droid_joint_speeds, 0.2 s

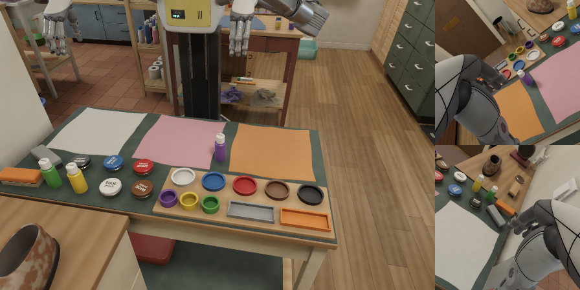R joints 68 68 -40 100 -112 86 -137, 646 -264 1060, 0 0 -100, 100 0 0, 104, tips 9 -10 133, 25 112 135, 7 113 135, -11 113 131. L joints 54 61 -26 126 61 -102 59, 612 274 1074, 0 0 -100, -100 0 0, 104, tips 9 10 133, 25 -112 135, 7 -113 135, -11 -113 131. Torso joints 650. Base. Camera 1478 346 1376, -77 -12 -63, -15 99 0

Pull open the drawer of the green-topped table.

[0.01, -0.02, -0.01, -0.02, -0.01, 0.00, -0.01, 0.00, 0.000, 0.000, 0.000, 0.000, 0.000, 0.000, 0.000, 0.000, 0.000, 0.000, 0.000, 0.000, 0.00, -0.01, -0.01, -0.02, -0.01, 0.01, -0.02, 0.00, 0.000, 0.000, 0.000, 0.000, 0.000, 0.000, 0.000, 0.000, 0.000, 0.000, 0.000, 0.000, 0.000, -0.106, -0.145, 0.00]
